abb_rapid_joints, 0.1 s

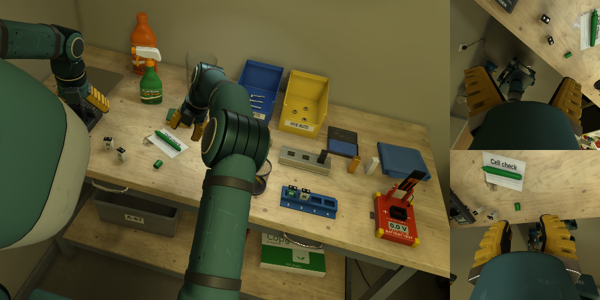R joints -16 59 0 61 -5 61 25, 676 33 168, 0 27 -96, -12 -96 -27, 47. L joints 0 27 -8 91 -19 61 33, 569 288 236, 0 0 -100, 50 -87 0, 87. Torso joints 181. Camera -26 -190 851, 69 10 -71, 25 -96 11
T_ROB_R: MoveAbsJ [-16.3,58.9,-0.4,61.1,-4.6,61.3,25.5], vmax, fine, tool0;
T_ROB_R: g_MoveTo 47.2;
T_ROB_L: MoveAbsJ [-0.2,26.9,-7.5,91.4,-19.3,61.0,32.8], vmax, fine, tool0;
T_ROB_L: g_MoveTo 87.2;
Set_torso [180.6];

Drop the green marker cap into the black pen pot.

T_ROB_R: MoveAbsJ [-21.4,62.1,-4.1,60.1,-6.5,61.0,33.4], vmax, fine, tool0;
T_ROB_R: g_MoveTo 45.8;
